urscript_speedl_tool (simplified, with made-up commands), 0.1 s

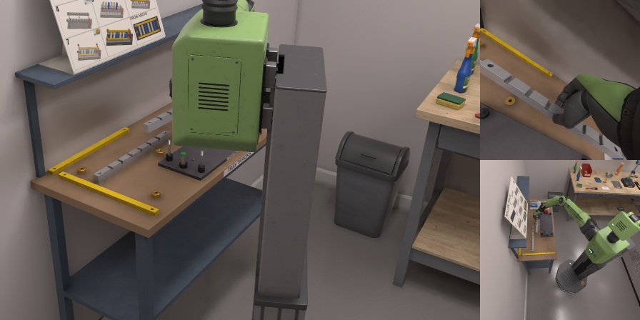R -150 825 1836, 7 100 -7, -85 9 52, 15, tips 15 32 124, 21 62 125, 4 62 125, -13 61 122. Base. Camera 964, 2 49 87, 100 -5 0

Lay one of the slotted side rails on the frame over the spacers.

speedl(in_tool([-0.057, -0.098, 0.030, 0.10, -0.03, -0.11]), a=5)
rq_move(255)
set_thumb([0.000, 0.000, 0.000])
set_index([0.000, 0.000, 0.000])
set_middle([0.000, 0.000, 0.000])
set_ring([0.000, 0.000, 0.000])
set_base([0.000, 0.000, 0.00])
